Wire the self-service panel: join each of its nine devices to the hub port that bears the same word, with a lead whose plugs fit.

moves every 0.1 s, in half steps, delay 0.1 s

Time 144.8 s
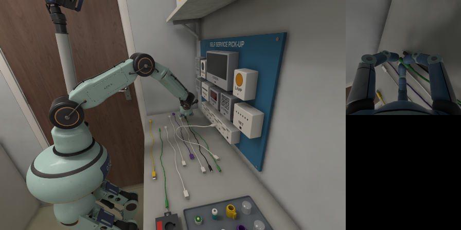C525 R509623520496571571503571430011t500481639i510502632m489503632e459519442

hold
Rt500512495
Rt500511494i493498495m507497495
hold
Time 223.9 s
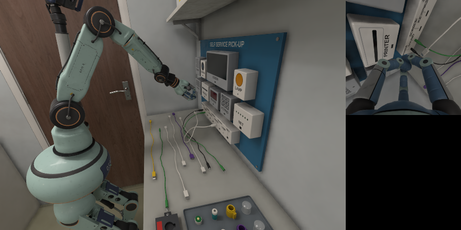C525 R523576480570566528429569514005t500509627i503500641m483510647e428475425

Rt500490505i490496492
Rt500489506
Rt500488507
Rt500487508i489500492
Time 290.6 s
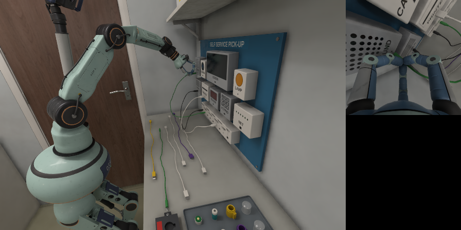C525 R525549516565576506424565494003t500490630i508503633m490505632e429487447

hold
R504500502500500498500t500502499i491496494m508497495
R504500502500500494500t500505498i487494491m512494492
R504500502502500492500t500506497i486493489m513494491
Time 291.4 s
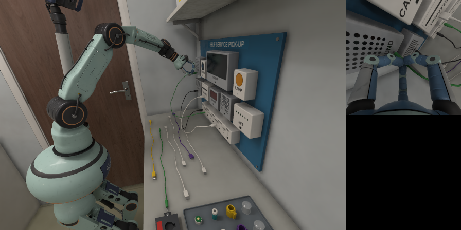C525 R526549517570571507430571495001t500492630i508503633m490504632e428485446

R506498500500500496500
R508498502
R510500502500500498500i485493489
hold
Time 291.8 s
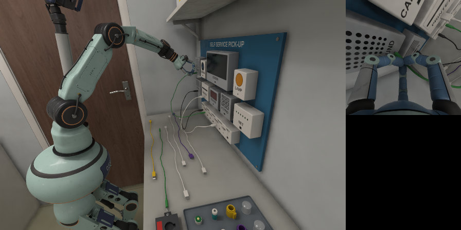C525 R526549517572569507431572494001t500493630i508503633m490504632e428486446

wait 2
R510500500t500506496i483492486m515492488
Rt500508495i481490484m518491486
R512500500t500508494i481490483m518491485
R514500502i480490483
R516500502t500508494
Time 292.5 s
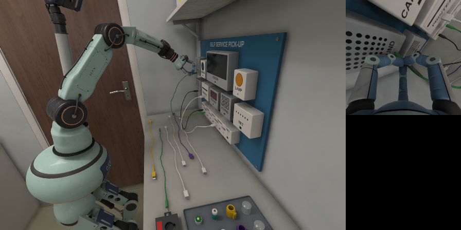C525 R526549517572569507431572494001t500493629i508503633m491504632e429486446

R514502500
R512502500
hold
hold
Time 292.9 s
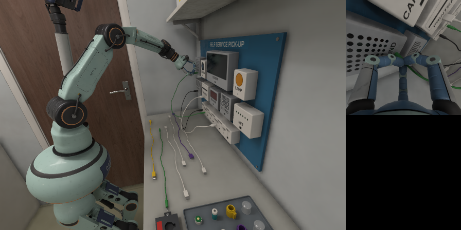C525 R527548517572569507431572494001t500494629i508504633m490505632e429486447

R508502500t500507495i481490484m517491486
R506502500t500506496i483491486m516492488
R502502500t500505497i484492488m514493490
R500502500t500504497i485492489m513493490
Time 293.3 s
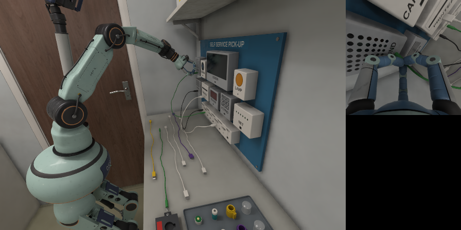C525 R527548517572569507431572494001t500493630i508503633m491504633e429486446

R496502500i486493490m513494491
R494502500t500504498m512494492
R494500500i487494490
R494500498m512496491
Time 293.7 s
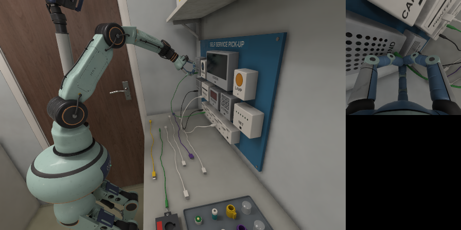C525 R527549517572569507431572494001t500492631i508502634m491503633e428486446

R494500498i487495490m512496491
hold
hold
R492498500
R480486498502500500500t500504498i489496492m510497493
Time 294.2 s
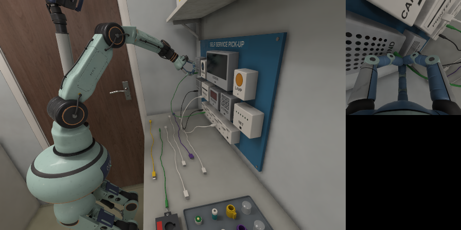C525 R526549517572569507431572494001t500492631i508502634m491502634e428485446

R464470494506500500500t500498500i497501496m503501496
R452454470510504502500t500493501i505505498m496505498
R449450444512510504500t500491502i509506500m493506501
R451464426514514508500
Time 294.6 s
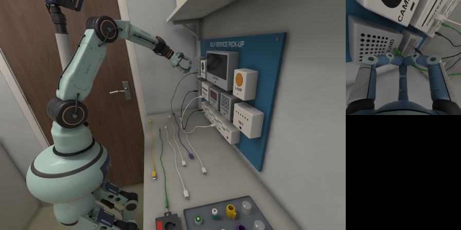C525 R517540510572569509431572502010t500486632i510506632m489506632e421476437

R455484424512516510500
R472496450508512508500
R490500482
hold
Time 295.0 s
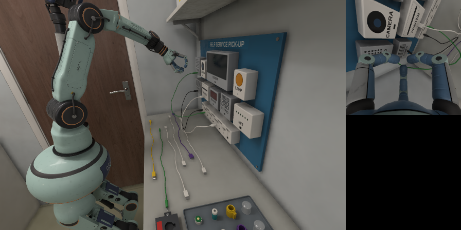C525 R511538499569572509428568512018t500483633i515508633m486508633e415470428

hold
R486514462502508506500t500495500i505503500m495503500
R469528426504518510500m494503500
R467536412504520512500
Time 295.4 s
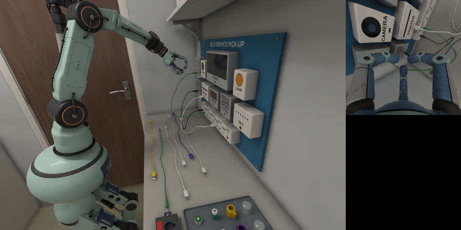C525 R508541491567574505426565518025t500479633i518510633m483510633e413468424

R471538414502520512500
R477540414502524512500
R479540412502526512500
R483538414504528512500
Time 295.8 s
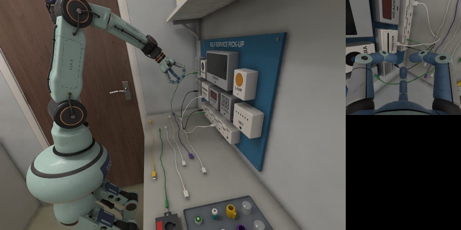C525 R503550472560580497425558532029t500478633i520511633m480511633e409465417

R487538414506530510500
R499538420506532508500
R509540426506534508500
R515550430504534510500
